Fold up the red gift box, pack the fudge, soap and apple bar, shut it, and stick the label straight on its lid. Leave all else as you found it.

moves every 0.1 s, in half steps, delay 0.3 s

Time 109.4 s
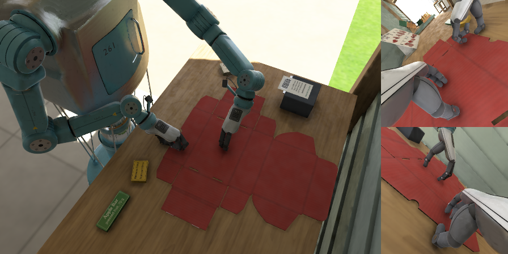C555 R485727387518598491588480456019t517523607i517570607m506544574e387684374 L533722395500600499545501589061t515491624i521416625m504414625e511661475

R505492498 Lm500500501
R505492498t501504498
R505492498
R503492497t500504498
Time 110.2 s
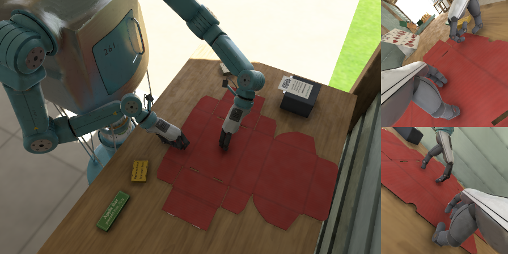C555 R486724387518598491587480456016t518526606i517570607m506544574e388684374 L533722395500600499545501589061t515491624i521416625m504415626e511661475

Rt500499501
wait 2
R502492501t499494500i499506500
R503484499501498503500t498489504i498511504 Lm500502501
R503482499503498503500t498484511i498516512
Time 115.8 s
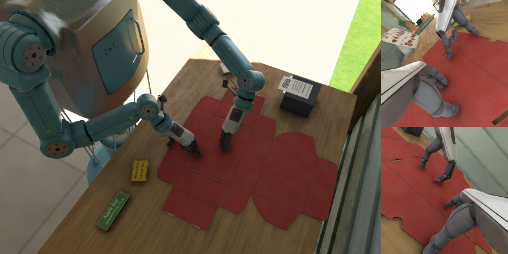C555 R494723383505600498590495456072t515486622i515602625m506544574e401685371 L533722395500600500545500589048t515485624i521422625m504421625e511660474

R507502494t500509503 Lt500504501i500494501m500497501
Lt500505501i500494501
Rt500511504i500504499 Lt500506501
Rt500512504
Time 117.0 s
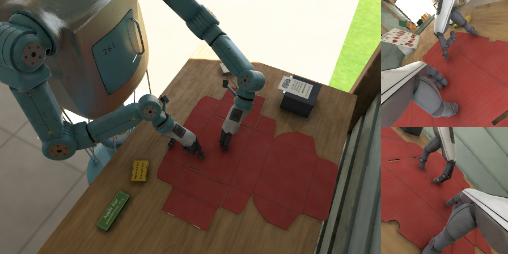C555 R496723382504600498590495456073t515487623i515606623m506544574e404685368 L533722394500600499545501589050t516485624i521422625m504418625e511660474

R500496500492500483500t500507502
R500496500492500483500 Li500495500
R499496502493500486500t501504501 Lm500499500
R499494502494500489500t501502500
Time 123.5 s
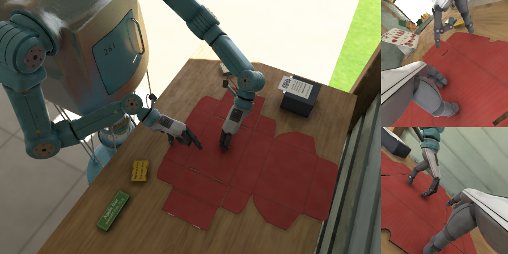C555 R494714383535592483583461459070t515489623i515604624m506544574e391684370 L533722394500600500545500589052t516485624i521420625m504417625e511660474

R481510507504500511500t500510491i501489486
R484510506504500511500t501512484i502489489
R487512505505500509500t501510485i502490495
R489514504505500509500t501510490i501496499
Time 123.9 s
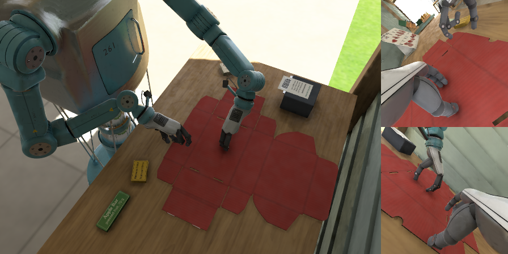C555 R488716386528595486585469458044t515504624i515582616m506544574e388683370 L533722394500600500545500589052t516485624i521420625m504417625e511660474

R492516503504500511500t501510496i500496500
R494520504506500511500t500504499i501495498m500500499
R494524504507500510500t500500499i500498500m500500501
R497524503505500509500t500501499m500500501
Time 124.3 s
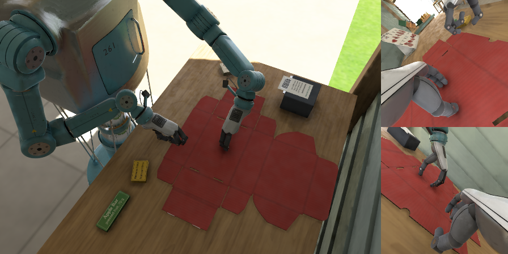C555 R485718387522597489587476457025t516518608i517572608m506544574e387683370 L533722394500600500545500589052t516485624i521420625m504417625e511660474

R497522501t500502499
R500518500501500503500t500503500
R501516498t500505499i501494498m500500498
R503514499t501511497i502488495m500500497
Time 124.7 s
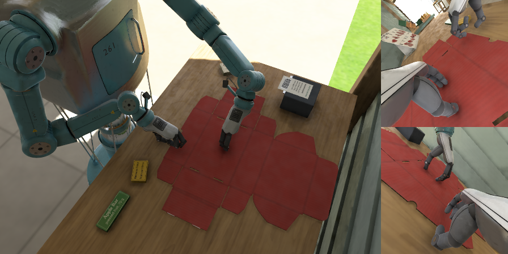C555 R483723388515599493589484456020t517521606i517569608m506544575e388683371 L533722394500600500545500589052t516485624i521420625m504417625e511660474

R503512499t501501500i500501500m500500499
R503510499t500498501m500500501
R501508498
hold
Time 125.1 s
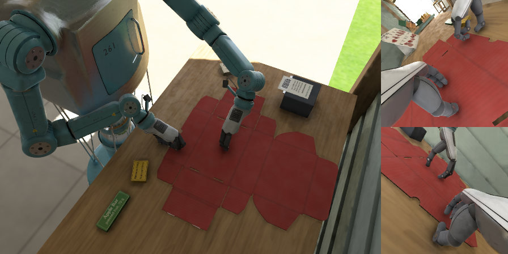C555 R483726388514599493589484456009t517529605i518562605m506544573e388684371 L533722394500600500545500589052t516485624i521420625m504417625e511660474

Rt500497501
hold
Rt500496501
hold
R503504499
R505504498
R506504496t500497501
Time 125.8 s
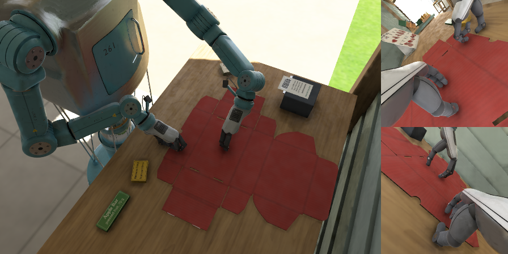C555 R483727387514599493589484456016t517525606i517569607m506544574e388684371 L533722394500600500545500589052t516485624i521420625m504417625e511660474

R507504494
R510504493t500499501
R511506494t500500501
R511506496t500501501
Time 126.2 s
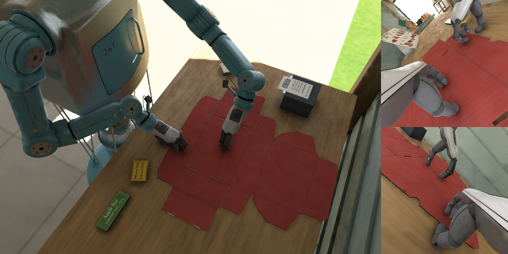C555 R484727387514599493589485456019t517522606i517569607m506544574e389684371 L533722394500600500545500589052t516485624i521420625m504416625e511660474

R509506495
Rt501501501
Rt501502501
hold
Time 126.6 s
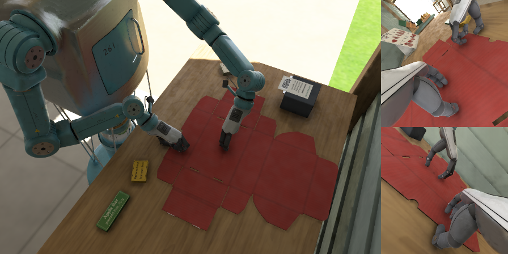C555 R486727387514599493589485456019t516522606i517569607m506544574e390684371 L533722394500600500545500589052t516485624i521420625m504416625e511660474

Rt501503501
hold
R509508495t501504500
R510506493t501505500
R510506493
R510504493t502506499
R508494493
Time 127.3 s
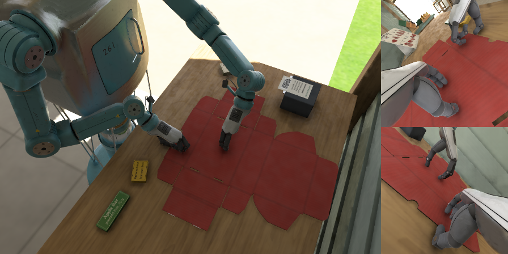C555 R486727387514599494589485456020t516522607i517569607m506544574e391684371 L533722394500600500545500589054t515486624i521418625m504416625e511660474

R510480493t502507499
R512468492e511500490
R514462493t501507498
R514466493t500499499
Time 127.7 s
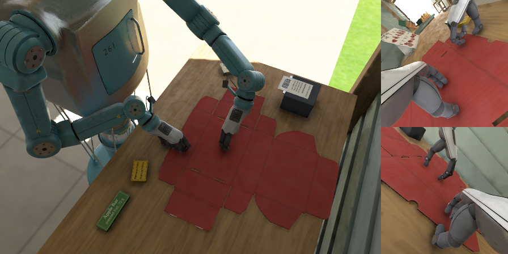C555 R487726386513599493589485456019t517522607i517569607m506544574e391684370 L533722394500600500545500589056t515488624i521417625m504416625e511660474

R517470492t499497500
R511482494t499496500
hold
hold
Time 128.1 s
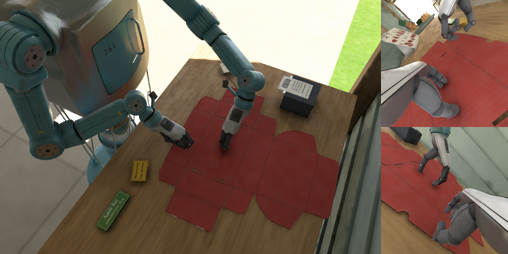C555 R490718384514599493589484456014t518528606i517569607m506544574e394684369 L533722394500600500545500589057t515488624i521417625m504416625e511660474

hold
R502496477498488504500t499494500i499506500
R503490455497474507500t498489504i498511504
R504486449495470506500t498485512i498516512
R505486452496470505500t499485516i499516517
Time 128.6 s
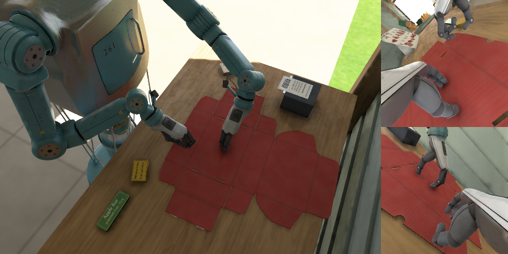C555 R490717384514599493589484456017t517525606i517569607m506544574e395684369 L533722394500600500545500589057t515488624i521417625m504416625e511660474

R507488452496470505500t499482514i500517513
R511490452495472506500t501481507i500513506
R512492455496472505500t502485501i500511500
R511492457496472505500t500491499i500508498 L499518506
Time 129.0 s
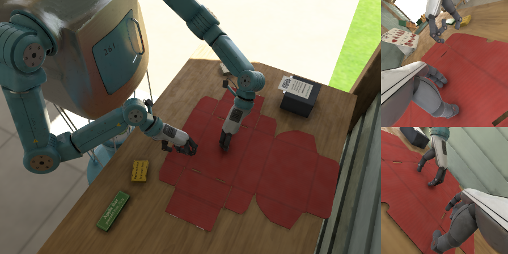C555 R491714374511599492596487476040t515510617i515587620m506544574e396681354 L533722394500600500545500589057t515488624i521417625m504416625e511660474

R513494458496472505500t499495499
R515496463497472503500
R516496465497472503500
R519496469497474503500
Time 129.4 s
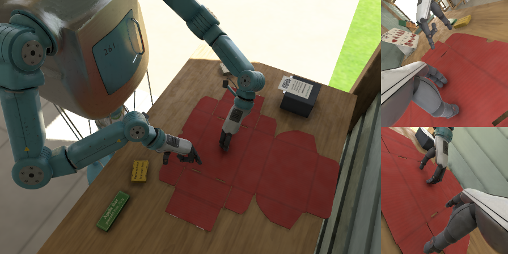C555 R493712364510599490599490498067t516491624i515603625m506544574e398674340 L533722394500600500545500589057t515488624i521417625m504416625e511660474

R521498474497474501500
R522500477497474501500
R525502479496472500500
R530502483496472498500
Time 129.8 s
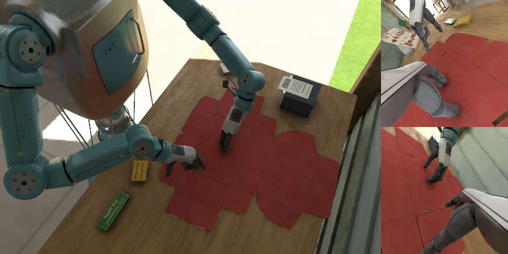C555 R496711356509599489598493519070t515488623i515602625m506544574e401666331 L533722394500600500545500589057t515488624i521417625m504416625e511660474

R537502482497470497500
R542504480495466496500
R549506479494464495500 L498520508
R554508479494464495500
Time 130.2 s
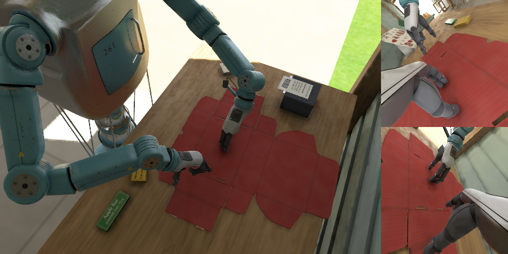C555 R501711352512599488592493539070t515488623i515602625m506544574e406661325 L533722394500600500545500589057t515488624i521417625m504416625e511660474

R553508480494464495500
R553508480493464492500
R555510481493464492500
R554510483493466492500
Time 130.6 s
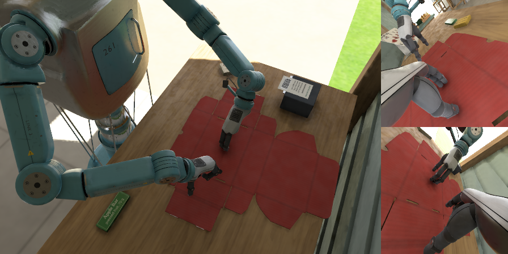C555 R512712347519598488578493562070t515488623i515602625m506544574e416657323 L533722394500600500545500589057t515488624i521416625m504416625e511660474

R549510485494468493500 L497520505
R542512484494472493500
R537512486494476495500
R532512488495482496500
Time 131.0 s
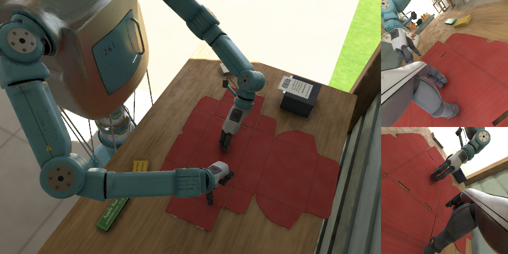C555 R524714343527596490559492581070t515488623i515602625m506544574e430656327 L533722394500600500545500589057t515488624i521416625m504416625e511660474

R524514491497488497500
R516516494496492498500
R509516500
R505516503 L498522508
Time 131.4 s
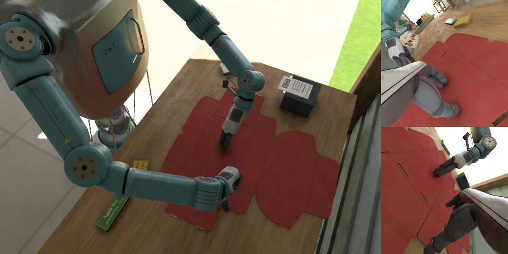C555 R532716341533594492543493590070t515488623i515602625m506544574e442654333 L533722394500600500545500589057t515488624i521417625m504416625e511660474

R504520502500500500500
R502520501
R502512501
hold
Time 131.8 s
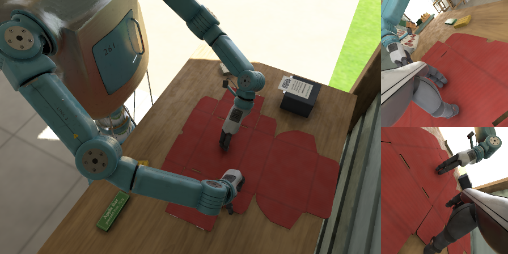C555 R534719341534594492539494592070t515488623i515602625m506544574e446653337 L533722394500600500545500589057t515488624i521417625m504416625e511660474

hold
R503504499
R503506499
R502506501
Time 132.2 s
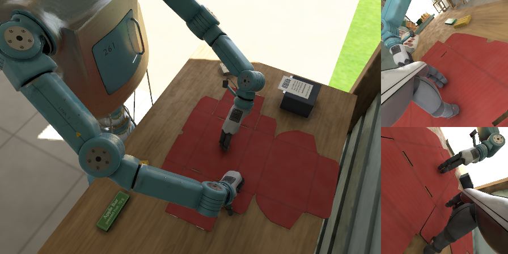C555 R535721341534594492539493592070t515488623i515602625m506544574e448654338 L533722394500600500545500589057t515488624i521417625m504416625e511660474

R502506501
R502506501
R502506501
hold
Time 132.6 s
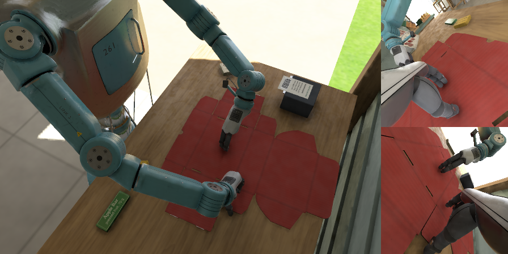C555 R535722341534594492539493592070t515488623i515602625m506544574e448654339 L533722394500600500545500589057t515488624i521417625m504416625e511660474

hold
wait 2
R502504501
R503506503t501500500
R504506506
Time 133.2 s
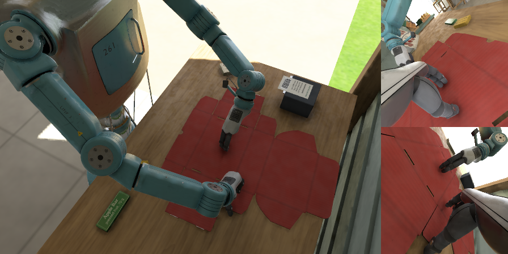C555 R535723341534594492539494592070t515488623i515602625m506544574e449654340 L533722394500600500545500589057t515488624i521417625m504416625e511660474

R504504506
R503504508
R505504509
R505504509t502503501
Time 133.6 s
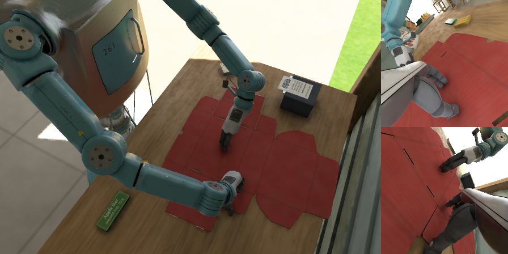C555 R535723342534594492539494592073t514485622i515602625m506544574e449654340 L533722394500600500545500589057t515488624i521417625m504416625e511660474

R506504507t502504502
Rt502505502
Rt502507502
hold
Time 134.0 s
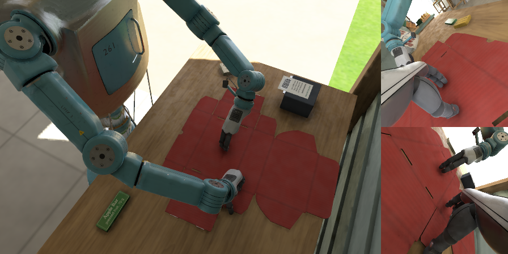C555 R536724343534594492539494592073t514485622i515602625m506544574e449654341 L533722394500600500545500589057t515488624i521417625m504416625e511660474

Rt502508503
hold
R502502505505498498500t502509503
R501500507508498497500
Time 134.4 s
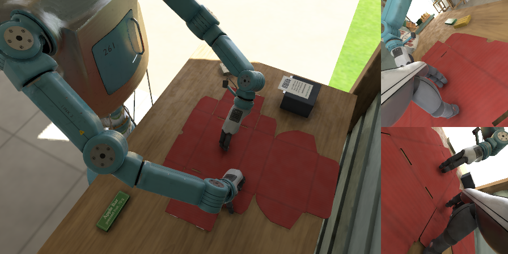C555 R536724343534594491539494592073t515485622i515602625m506544574e449654341 L533722394500600500545500589057t515488624i521417625m504416625e511660474

R502502510508498497500t502510503
R503500508508496497500
R501488507514494493500t503512504
R499474506519492491500
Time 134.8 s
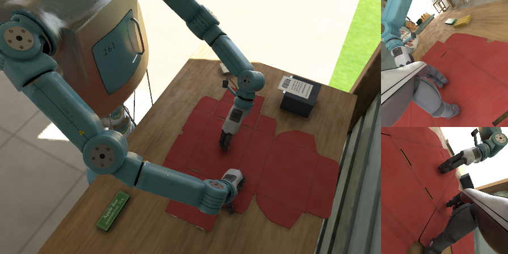C555 R536723343535594494539492592073t514485622i515603625m506544574e449654341 L533722394500600500545500589057t515488624i521417625m504416625e511660474

R498468504521492492500t503512504
R500464500519494493500t501502501
R500466504516494494500t499495498
R501468507513496495500t498492498
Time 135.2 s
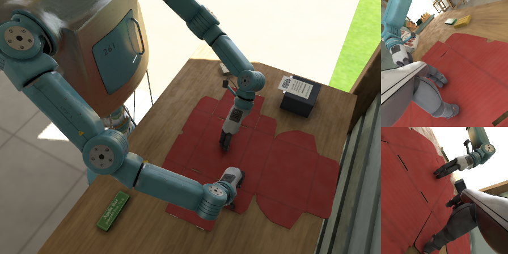C555 R536719345539592505534481592064t517494625i515603625m506544574e450654341 L533722394500600500545500589057t515488624i521417625m504416625e511660474

R506472511509498495500
R508478512505498498500
R506488507503498499500
hold
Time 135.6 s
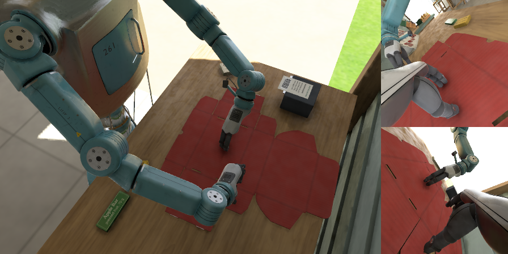C555 R536712347543589516529470591068t516490624i515603625m506544574e449653339 L533722394500600500545500589057t515488624i521417625m504416625e511660474

hold
hold
hold
hold
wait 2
